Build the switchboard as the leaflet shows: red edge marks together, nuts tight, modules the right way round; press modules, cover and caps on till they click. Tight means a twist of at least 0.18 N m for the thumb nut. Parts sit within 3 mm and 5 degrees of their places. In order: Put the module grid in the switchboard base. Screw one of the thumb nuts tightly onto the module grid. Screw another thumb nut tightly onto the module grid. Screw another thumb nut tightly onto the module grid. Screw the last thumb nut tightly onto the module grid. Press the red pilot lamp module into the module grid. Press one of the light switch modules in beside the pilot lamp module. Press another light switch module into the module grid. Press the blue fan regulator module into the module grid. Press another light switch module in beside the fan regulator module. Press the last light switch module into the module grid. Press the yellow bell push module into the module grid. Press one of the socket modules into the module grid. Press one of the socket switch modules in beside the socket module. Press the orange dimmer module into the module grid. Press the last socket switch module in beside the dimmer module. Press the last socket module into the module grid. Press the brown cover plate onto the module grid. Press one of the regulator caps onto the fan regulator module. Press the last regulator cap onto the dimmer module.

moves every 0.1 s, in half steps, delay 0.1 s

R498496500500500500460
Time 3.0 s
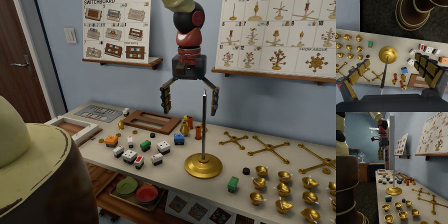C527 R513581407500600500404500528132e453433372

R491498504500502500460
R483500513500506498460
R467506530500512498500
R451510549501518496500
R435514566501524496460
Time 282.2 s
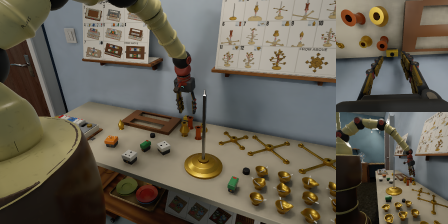C527 R518627510510598518411500545057e465489433

R497524504
R499532506502500500500
R501534504
R501526504
R500516502
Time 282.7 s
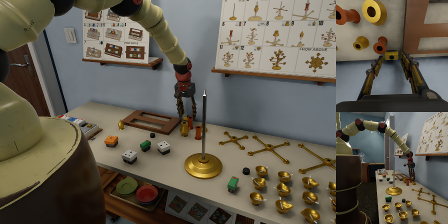C527 R519635511509598518411500545057e467495434

R498504502
hold
hold
R498496498500500500478
hold
hold
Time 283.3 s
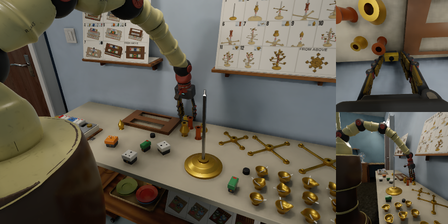C527 R519637512509598519411500545057e467498435

hold
hold
hold
hold
hold
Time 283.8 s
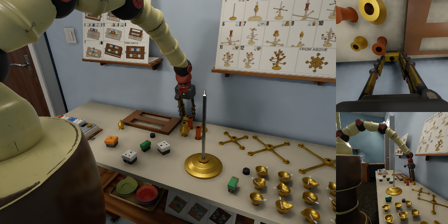C527 R519637512509598519411500545044e467498435

R496492497
R496484497
R495470495
R496456491
R496452489
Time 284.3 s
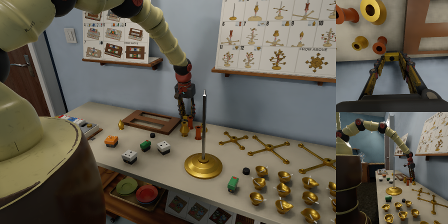C527 R519635511509598519411500545044e467496434

R496462491
R495476495
hold
hold
hold
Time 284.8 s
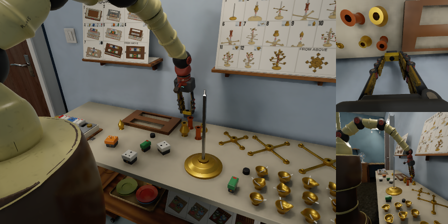C527 R518627510509598519411500545044e466489433

hold
R497486495
R493476493
R488460489500502500500
R476452487498506500500
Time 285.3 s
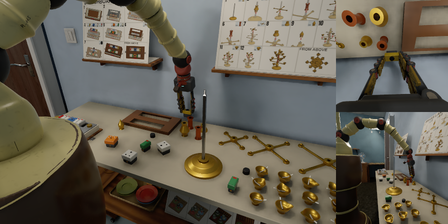C527 R518625510509598519411500545044e465487432

R455452482498514502500
R431462478497520504500
R408478473497528504500
R392490471497536504500
R383496472495538503500
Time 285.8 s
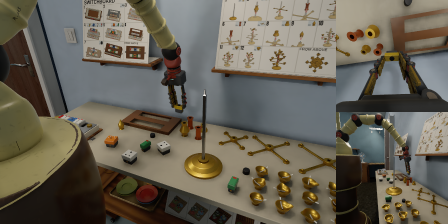C527 R505616505510598516418499557044e457474430

R381496475497538505500
R377496483497540505500
R376498487497540504500
R376496495498540502500
R378496499498540502500
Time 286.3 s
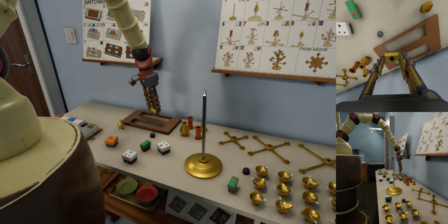C527 R474616499513599510443499582044e440466431

R379496501498542502500
R379498501497540504500
R379498503498540502500
R381498504500540502500
R381498502500540500500
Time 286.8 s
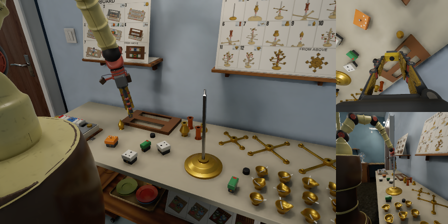C527 R443616500515599503475501597044e421464434

R383498502500540500500
R383496504500540500500
R383498502498542500500
R385496503498540498500
R385498503501540496500
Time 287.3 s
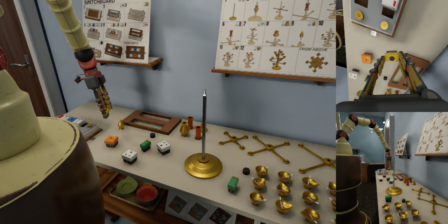C527 R409616500517598496515502599044e399467436

R391500504501538496500
R403504502500534498500
R429512498500524500500
R456516495500516500500
R481514494502510500500
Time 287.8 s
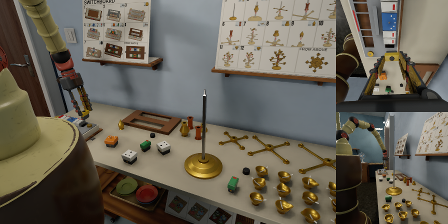C527 R384619501519598491542501591044e386473438

R495510497
R503504496
hold
hold
hold
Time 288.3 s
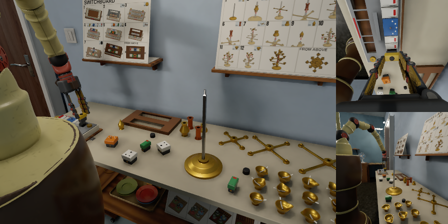C527 R383621501518598491545500590044e386474439

hold
hold
R503496496
R505496497
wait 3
R501500496
R501506496
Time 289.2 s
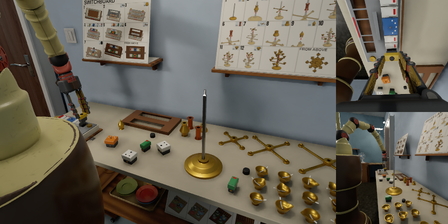C527 R383621501518598491545500590044e386474439

R501512496
R501518496
R501524496
R501528496
R501528496
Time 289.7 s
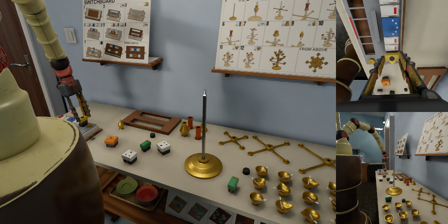C527 R383626500519598491545500590044e386477440

R498526498
R499524496
R499524494
R501516496
R501512496
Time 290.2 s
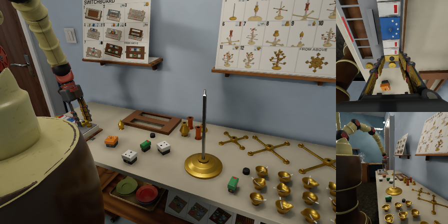C527 R383632501519598491545500589044e385482442

hold
R499514496
hold
hold
R499508496
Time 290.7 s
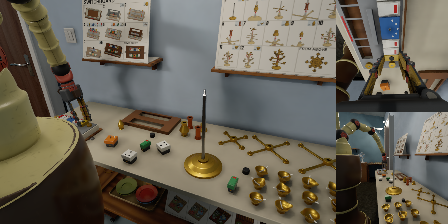C527 R383632501519598491545500590044e385483443

R499502496500500502515
R499502496500500502507
hold
hold
hold
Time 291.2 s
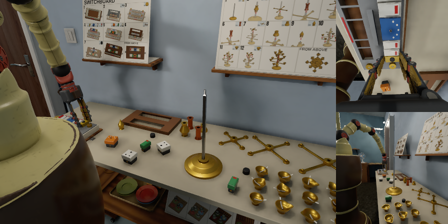C527 R383633501519598491545500590051e385483442

hold
R503494496
R503488496
R502482498
R502470498
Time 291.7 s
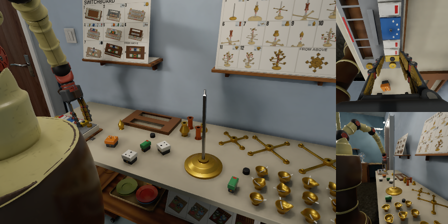C527 R383632500518598491545500590051e385482442

R505460495
R513454486
R526458473502500502506
R547472452503502505500
R566484436503504505500
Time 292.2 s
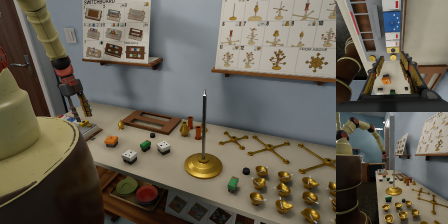C527 R387623497517598492545500590051e387474438

R580494421503504505500
R585496417503504507500
R587498414503504507500
R589498414503504507500
R589498414503502505500
